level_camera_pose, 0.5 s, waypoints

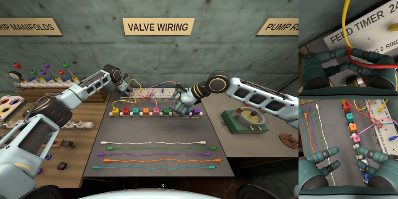R 114 399 307, -56 81 15, 25 0 97, 37, tips 19 -27 112, 19 27 111, -19 27 111, -19 -26 111. L -170 513 509, 12 96 24, 89 0 -46, 7, tips 19 12 107, 19 -11 107, -19 -6 106, -19 6 106. Base. Head 0 49. Camera 590, 0 75 66, 100 0 0
R529600327444581515525500597037t500500500i500500500m500500500r500500500 L457628377512596524589500454007t500500500i500500500m500500500r500500500 B500500500 E500500

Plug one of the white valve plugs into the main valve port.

Ri500501500 L457629377512596524589500454022t500508503i500492502m500487503r500513503
